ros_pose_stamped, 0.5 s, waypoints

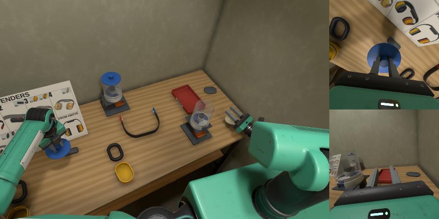R 570 -332 142, 88 45 18, 45 -89 0, 33. L 547 542 152, 0 0 -100, 63 -78 0, 24. Base. Camera 10 311 995, 58 -26 -77, -29 -95 10
right_pose: {position: {x: 0.5697, y: -0.3319, z: 0.1425}, orientation: {x: -0.623, y: -0.150, z: -0.747, w: 0.178}}
right_gripper: {position: 0.0330}
left_pose: {position: {x: 0.5473, y: 0.5415, z: 0.1525}, orientation: {x: -0.943, y: -0.331, z: -0.002, w: 0.001}}
left_gripper: {position: 0.0241}
base: {forward: 0.0000, left: 0.0000, turn_left: 0.000}

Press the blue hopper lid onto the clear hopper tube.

right_pose: {position: {x: 0.5697, y: -0.3320, z: 0.1423}, orientation: {x: -0.623, y: -0.150, z: -0.747, w: 0.178}}
left_pose: {position: {x: 0.5487, y: 0.3499, z: 0.1960}, orientation: {x: -0.965, y: -0.263, z: -0.001, w: 0.001}}
left_gripper: {position: 0.0001}
